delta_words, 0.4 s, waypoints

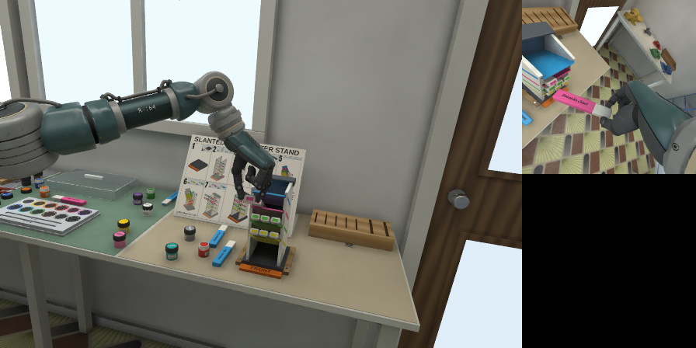R -2 270 665, -9 100 -3, 100 9 -2, 9, tips 16 31 124, 17 65 125, 6 45 63, -10 43 56, -22 42 51. Base. Camera 542, 3 32 95, 100 -8 0

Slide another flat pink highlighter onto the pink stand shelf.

R right 24 up 5 away 1 cw 13 tipright 4 close 9t503521493i502479493m500499500r500500500l500500500 B500500500
